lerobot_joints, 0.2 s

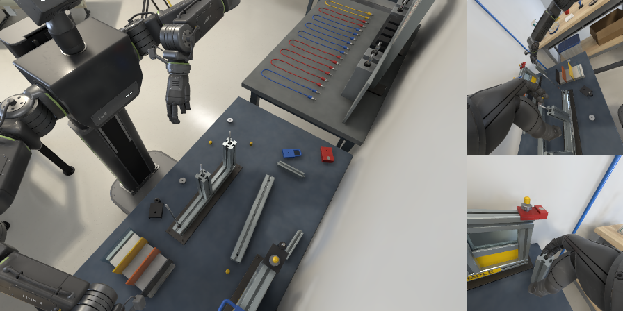R joints 91 60 -106 74 63 -40 87, 662 -436 213, 32 31 -90, 69 -72 0, 58, tips 13 4 105, 20 75 105, 5 75 105, -9 34 56, -18 33 51. L joints 120 52 -92 135 101 -58 28, 353 55 392, 1 0 -100, -49 87 0, 54, tips 13 -6 105, 20 -73 105, 6 -73 105, -9 -34 55, -18 -33 50. Torso joints 721. Base. Camera 752 -269 965, -26 44 -86, 83 55 2
{"right_j1.pos": 91.3, "right_j2.pos": 60.2, "right_j3.pos": -106.2, "right_j4.pos": 74.2, "right_j5.pos": 63.0, "right_j6.pos": -40.1, "right_j7.pos": 86.7, "right_grip.pos": 72, "right_thumb_x.pos": 12.8, "right_thumb_y.pos": 4.3, "right_thumb_z.pos": 104.6, "right_index_x.pos": 19.9, "right_index_y.pos": 74.9, "right_index_z.pos": 105.1, "right_middle_x.pos": 5.4, "right_middle_y.pos": 74.6, "right_middle_z.pos": 105.2, "right_ring_x.pos": -8.5, "right_ring_y.pos": 34.0, "right_ring_z.pos": 55.8, "right_little_x.pos": -18.0, "right_little_y.pos": 32.9, "right_little_z.pos": 50.6, "left_j1.pos": 119.8, "left_j2.pos": 51.6, "left_j3.pos": -92.2, "left_j4.pos": 135.3, "left_j5.pos": 101.5, "left_j6.pos": -58.0, "left_j7.pos": 27.5, "left_grip.pos": 67, "left_thumb_x.pos": 12.7, "left_thumb_y.pos": -5.7, "left_thumb_z.pos": 104.6, "left_index_x.pos": 20.2, "left_index_y.pos": -72.7, "left_index_z.pos": 105.3, "left_middle_x.pos": 5.7, "left_middle_y.pos": -72.6, "left_middle_z.pos": 105.4, "left_ring_x.pos": -8.5, "left_ring_y.pos": -33.8, "left_ring_z.pos": 55.4, "left_little_x.pos": -18.0, "left_little_y.pos": -33.1, "left_little_z.pos": 50.1, "t1.pos": 721.5, "forward.pos": 0.0, "left.pos": 0.0, "turn_left.pos": 0.0}

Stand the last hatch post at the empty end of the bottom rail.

{"right_j1.pos": 85.9, "right_j2.pos": 52.7, "right_j3.pos": -104.6, "right_j4.pos": 58.1, "right_j5.pos": 61.7, "right_j6.pos": -36.8, "right_j7.pos": 94.1, "right_grip.pos": 72, "right_thumb_x.pos": 12.9, "right_thumb_y.pos": 4.2, "right_thumb_z.pos": 104.6, "right_index_x.pos": 19.9, "right_index_y.pos": 75.0, "right_index_z.pos": 105.1, "right_middle_x.pos": 5.4, "right_middle_y.pos": 74.7, "right_middle_z.pos": 105.3, "right_ring_x.pos": -8.6, "right_ring_y.pos": 34.1, "right_ring_z.pos": 55.8, "right_little_x.pos": -17.7, "right_little_y.pos": 32.9, "right_little_z.pos": 50.7, "left_j1.pos": 119.8, "left_j2.pos": 51.7, "left_j3.pos": -92.2, "left_j4.pos": 135.3, "left_j5.pos": 101.5, "left_j6.pos": -58.0, "left_j7.pos": 27.5, "left_grip.pos": 68, "left_thumb_x.pos": 12.5, "left_thumb_y.pos": -5.5, "left_thumb_z.pos": 104.6, "left_index_x.pos": 20.2, "left_index_y.pos": -71.9, "left_index_z.pos": 105.3, "left_middle_x.pos": 5.7, "left_middle_y.pos": -72.2, "left_middle_z.pos": 105.4, "left_ring_x.pos": -8.5, "left_ring_y.pos": -33.8, "left_ring_z.pos": 55.4, "left_little_x.pos": -17.8, "left_little_y.pos": -33.2, "left_little_z.pos": 50.1, "t1.pos": 721.5, "forward.pos": 0.0, "left.pos": 0.0, "turn_left.pos": 0.0}
